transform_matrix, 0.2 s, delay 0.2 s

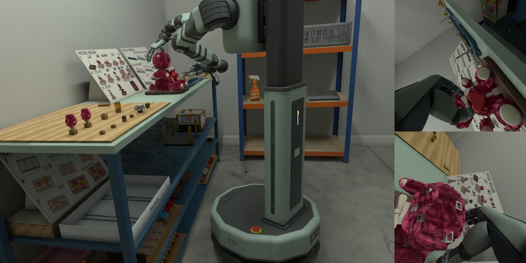R 691 13 967, 20 -4 -98, 22 98 0, 81, tips 12 -10 103, 18 89 104, 4 89 105, -11 90 102. L 510 -56 880, 62 74 -26, -78 57 -25, 18, tips 12 -18 104, 13 -61 106, 6 -36 63, -8 -34 56. Base. Camera -676 1108 1026, 67 -68 -28, -72 -69 -7
right matrix: -0.955 0.216 0.202 0.691 0.213 0.976 -0.040 0.013 -0.205 0.005 -0.979 0.967; gripper: 0.081; thumb: 0.012 -0.010 0.103; index: 0.018 0.089 0.104; middle: 0.004 0.089 0.105; ring: -0.011 0.090 0.102
left matrix: 0.035 -0.781 0.624 0.510 -0.360 0.573 0.736 -0.056 -0.932 -0.250 -0.262 0.880; gripper: 0.018; thumb: 0.012 -0.018 0.104; index: 0.013 -0.061 0.106; middle: 0.006 -0.036 0.063; ring: -0.008 -0.034 0.056
base: 0.000 0.000 0.000

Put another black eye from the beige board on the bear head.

right matrix: -0.955 0.216 0.202 0.691 0.213 0.976 -0.040 0.013 -0.206 0.005 -0.979 0.967; thumb: 0.013 -0.010 0.103
left matrix: 0.004 -0.777 0.629 0.506 -0.384 0.580 0.718 -0.050 -0.923 -0.244 -0.296 0.883; thumb: 0.013 -0.018 0.105; middle: 0.006 -0.036 0.062; ring: -0.008 -0.033 0.055
